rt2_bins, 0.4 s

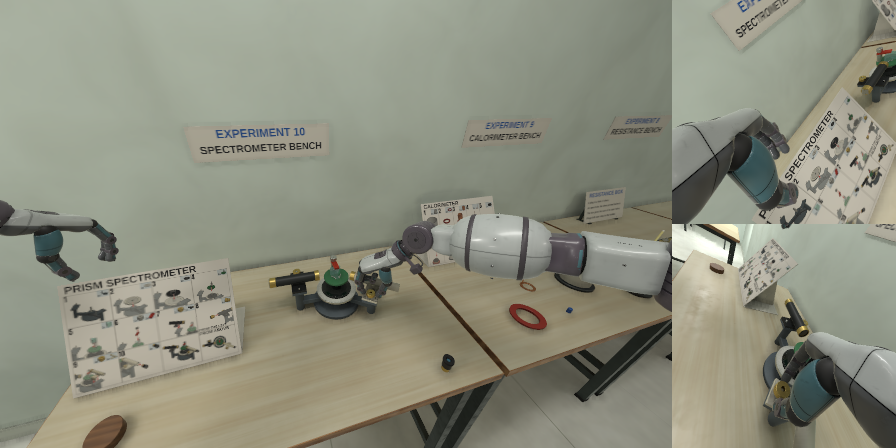R 659 -211 1007, -2 0 -100, 49 87 -1, 15, tips 22 35 153, 24 86 155, 9 56 87. L 662 517 1207, 0 0 -100, -94 34 0, 52, tips 21 -22 153, 33 -94 154, 9 -95 154. Base. Head -9 29. Camera 144 -14 1555, 87 -13 -48, -15 -99 0

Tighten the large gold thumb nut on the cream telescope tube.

0 128 128 128 128 128 128 250 115 136 127 140 120 127 128 128 128 128 128 128 128 128 128 143 128 128 128 128 128 128 128 128 128 128 128 128 128 128
